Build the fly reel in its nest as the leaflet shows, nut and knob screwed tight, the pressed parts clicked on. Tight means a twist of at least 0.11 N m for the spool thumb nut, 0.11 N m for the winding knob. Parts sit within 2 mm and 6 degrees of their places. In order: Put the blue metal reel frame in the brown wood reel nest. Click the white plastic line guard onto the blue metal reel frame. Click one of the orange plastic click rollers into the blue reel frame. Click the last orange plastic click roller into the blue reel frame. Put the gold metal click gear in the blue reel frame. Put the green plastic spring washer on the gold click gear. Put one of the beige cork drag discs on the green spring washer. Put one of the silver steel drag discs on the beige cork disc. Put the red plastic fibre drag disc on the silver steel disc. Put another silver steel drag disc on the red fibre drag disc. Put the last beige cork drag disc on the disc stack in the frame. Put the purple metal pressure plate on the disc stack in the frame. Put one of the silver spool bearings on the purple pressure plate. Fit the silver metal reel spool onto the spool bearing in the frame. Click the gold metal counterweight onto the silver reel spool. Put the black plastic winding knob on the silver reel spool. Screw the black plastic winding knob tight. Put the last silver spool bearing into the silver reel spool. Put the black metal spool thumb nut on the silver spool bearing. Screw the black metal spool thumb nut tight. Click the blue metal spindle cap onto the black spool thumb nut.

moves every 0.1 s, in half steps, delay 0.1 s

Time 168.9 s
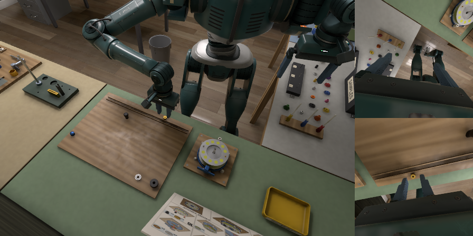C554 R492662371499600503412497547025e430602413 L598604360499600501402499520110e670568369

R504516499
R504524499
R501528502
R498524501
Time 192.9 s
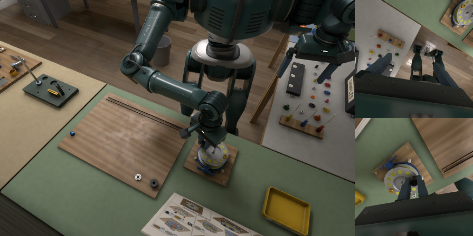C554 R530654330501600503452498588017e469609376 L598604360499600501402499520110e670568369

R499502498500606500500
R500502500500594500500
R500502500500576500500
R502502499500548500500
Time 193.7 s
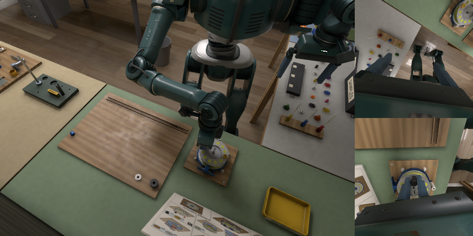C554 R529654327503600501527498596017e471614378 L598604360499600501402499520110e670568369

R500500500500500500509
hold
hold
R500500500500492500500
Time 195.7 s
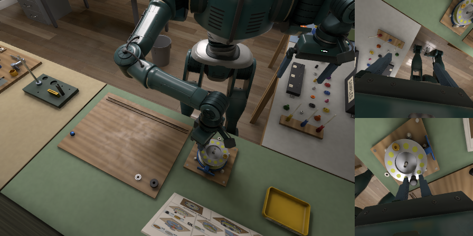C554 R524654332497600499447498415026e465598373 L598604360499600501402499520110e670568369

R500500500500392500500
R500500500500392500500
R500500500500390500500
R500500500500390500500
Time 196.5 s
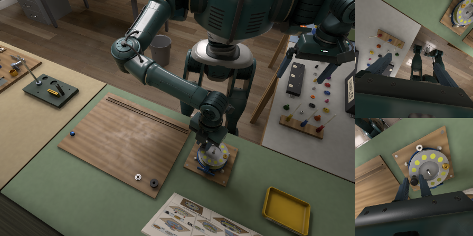C554 R524654326501600497588498453026e465592372 L598604360499600501402499520110e670568369

R500500500500392500500
R500500500500398500500
R500498500500414500500
R500500500500436500500
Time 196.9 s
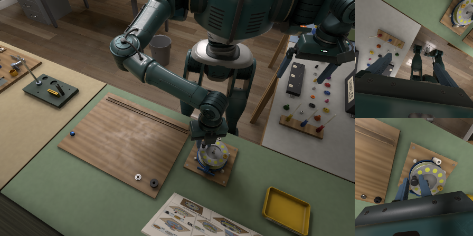C554 R526654325503600498597498525026e464590371 L598604360499600501402499520110e670568369

R500500500500466500500
hold
hold
R500500500501500502482
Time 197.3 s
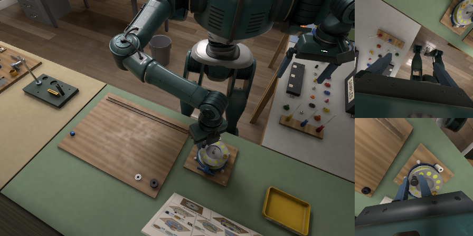C554 R526654325503600499592498540026e464589371 L598604360499600501402499520110e670568369

hold
R500500500500500500500
R500500500
hold
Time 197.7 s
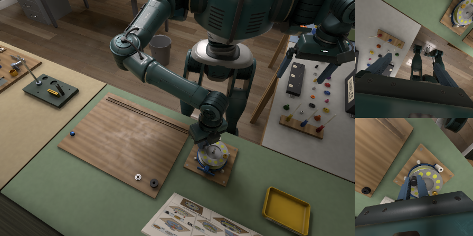C554 R526654325503600499592498540017e465589371 L598604360499600501402499520110e670568369

R500500500500520500500
R500500500500546500500e500512503
R500500500500574500500
R500500500500596500500
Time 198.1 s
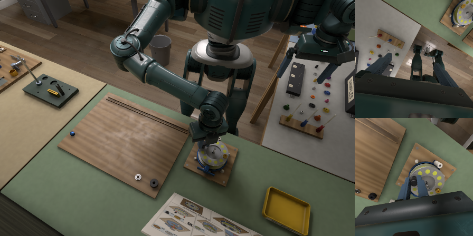C554 R525654325502600498600498509017e465591371 L598604360499600501402499520110e670568369

R500500500500606500500
R500500500500608500500
R500500500500610500500
R499500498500608500500
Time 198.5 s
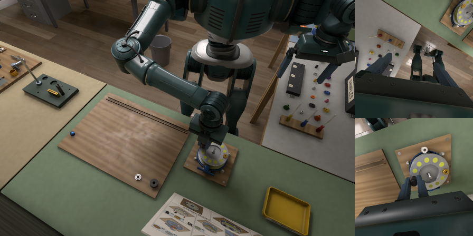C554 R523654327500600498575498434017e465593372 L598604360499600501402499520110e670568369

R499500498500608500500
R498500501498608501500
R498500501498608501500
R498500501500606500500
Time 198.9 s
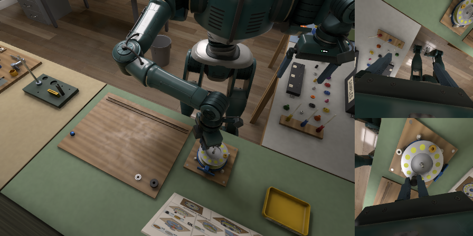C554 R523654330498600498503498400017e465596373 L598604360499600501402499520110e670568369

R497500500500608500500
R497500500501610502500
R497500500501610502500
R498500501500608500500
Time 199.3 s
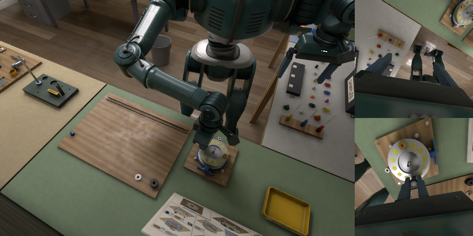C554 R525654332497600500429498429017e466599373 L598604360499600501402499520110e670568369

R498500501500608500500
R498500501501608502500e505522506
R497500500501608502500
R497500500501608502500
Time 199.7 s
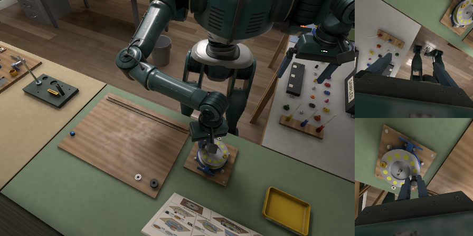C554 R528654332498600502400498502017e467603374 L598604360499600501402499520110e670568369

R498500501498610501500
R498500501500608503500
R498500501501608502500
R500502500500608500500
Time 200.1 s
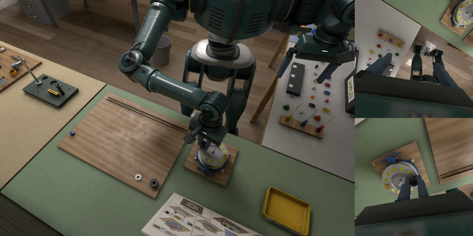C554 R530654330500600503433498574017e468607376 L598604360499600501402499520110e670568369

R500502500500608500500
R500502500500608500500
R500500500500596500500
R500500500500578500500
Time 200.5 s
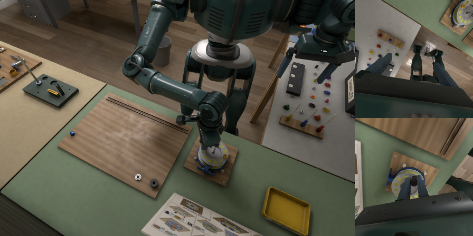C554 R529654328502600502505498600017e470612377 L598604360499600501402499520110e670568369

R500500500500548500500
hold
R500500500500504500500
hold
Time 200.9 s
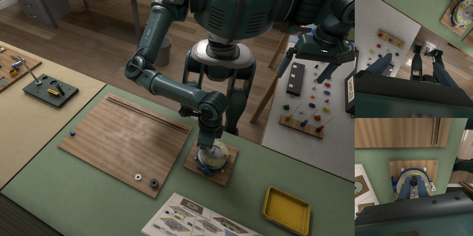C554 R529654327503600501527498596017e470613378 L598604360499600501402499520110e670568369

R500500500500500500514
R500500500500500500509
hold
hold
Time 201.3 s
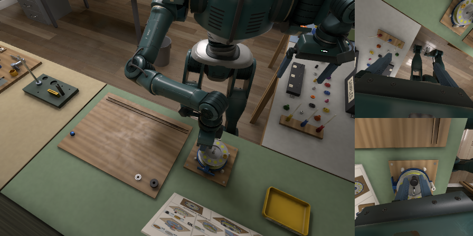C554 R529654327503600501527498596026e470613378 L598604360499600501402499520110e670568369

R500500500500498500500
R500500500500480500500
R500500500500456500500
R500500500500430500500
R500500500500410500500
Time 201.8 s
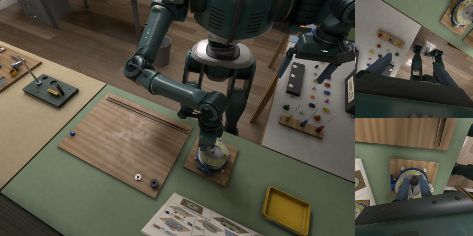C554 R529654328502600502504498600026e469611377 L598604360499600501402499520110e670568369

R499500498500400500500
R500500500500396500500
R500500500500396500500
R500500500500396500500
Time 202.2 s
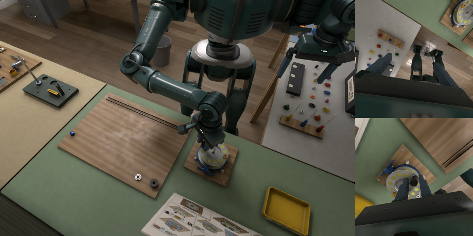C554 R529654330500600503435498576026e467606375 L598604360499600501402499520110e670568369

R500500500500396500500e496486495
R500500500500396500500
R502500499500398500500
R500500500500398500500
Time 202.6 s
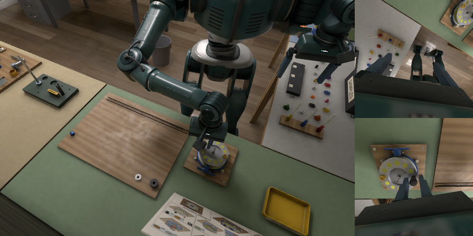C554 R528654332498600502400498508026e467603374 L598604360499600501402499520110e670568369

R500498500500396500500
R500500500500398500500
R500500500500398500500
R500500500500396500500
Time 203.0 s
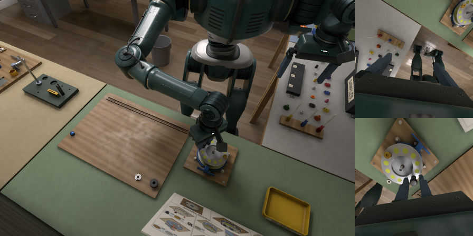C554 R525654332497600500423498436026e466599373 L598604360499600501402499520110e670568369

R500500500500396500500
R500500500500396500500
R500500500502396499500
R500500500502396499500
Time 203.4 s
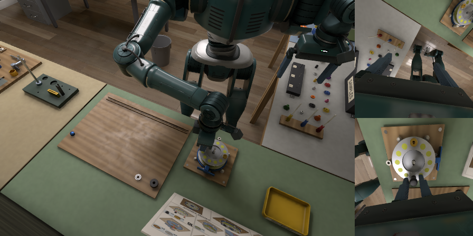C554 R523654330498600498491498400026e465596372 L598604360499600501402499520110e670568369

R500500500500398500500
R500498500500396500500
R500500500500396500500
R500500500500398500500
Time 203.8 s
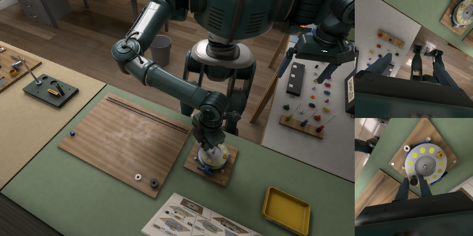C554 R523654327500600497563498422026e465593372 L598604360499600501402499520110e670568369

R500500500500398500500
R500500500500398500500
R500500500500398500500
R500500500500396500500
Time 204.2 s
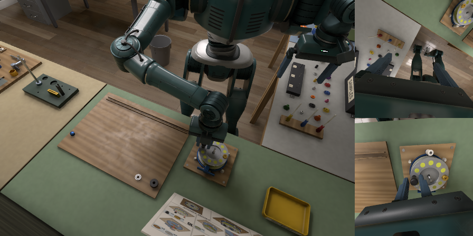C554 R525654326502600498599498489026e465591371 L598604360499600501402499520110e670568369

R500500500500408500500
R498500501500428500500
R500500500500454500500
R500500500500480500500
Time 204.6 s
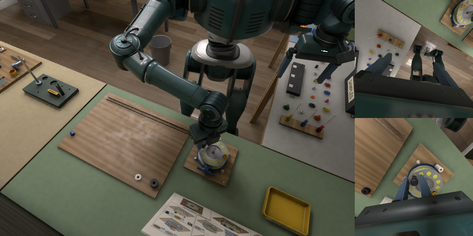C554 R527654325503600499587498548026e464589371 L598604360499600501402499520110e670568369

hold
hold
R500500500500502500482
hold
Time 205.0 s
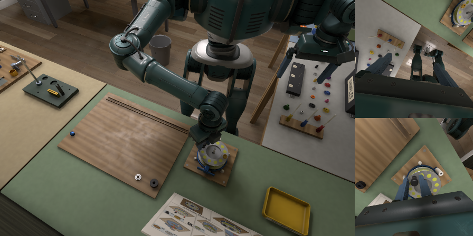C554 R527654325503600499585498552025e464589371 L598604360499600501402499520110e670568369

hold
hold
R500500500500508500500
R500500500500532500500
